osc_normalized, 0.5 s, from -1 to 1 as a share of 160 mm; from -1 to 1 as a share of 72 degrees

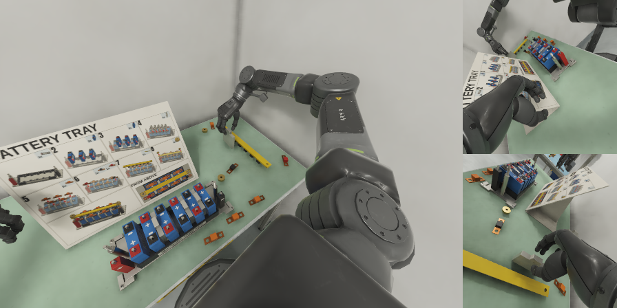R 484 -423 91, 0 1 -100, 13 99 1, 30, tips 15 24 125, 23 69 126, 7 70 126, -10 40 66, -21 39 59. L 459 237 155, -1 0 -100, 26 97 0, 23, tips 15 -28 124, 24 -66 125, 6 -65 125, -10 -40 66, -21 -39 59. Base. Head -42 45. Camera 85 -55 531, 48 -47 -74, -67 -74 4

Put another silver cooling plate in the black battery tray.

[0.000, -0.001, -0.015, 0.000, 0.000, 0.000, 0.80, 0.001, 0.045, 0.000, 0.000, -0.054, 0.001, 0.000, -0.054, 0.001, 0.000, 0.000, 0.000, 0.000, 0.000, 0.000, 0.000, 0.000, 0.000, 0.000, 0.000, 0.000, 0.54, 0.000, 0.000, 0.000, 0.000, 0.000, 0.000, 0.000, 0.000, 0.000, 0.000, 0.000, 0.000, 0.000, 0.000, 0.000, 0.000, 0.000, 0.000, 0.000, 0.000]
